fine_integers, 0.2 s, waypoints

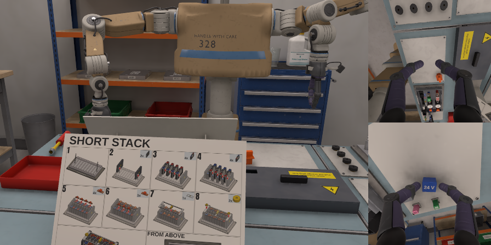R 326 -466 29, 0 0 -100, -33 -94 0, 38, tips 0 -27 146, 0 28 146. L 347 330 226, 0 0 -100, 100 0 0, 24, tips 0 20 146, 0 -20 146. Base. Camera 1551 25 537, -94 -12 -32, -13 99 1
32571,-46621,2898,30920,-5287,-7,3839,0,-2748,14578,0,2751,14629,34732,33042,22618,-22262,-22161,5,2415,0,2033,14565,0,-2042,14617,0,0,0

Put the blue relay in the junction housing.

32540,-46543,2838,30924,-5288,0,2039,0,-2048,14378,0,1651,14329,34744,33042,22611,-22264,-22161,13,2428,0,2041,14564,0,-2052,14612,0,6,0
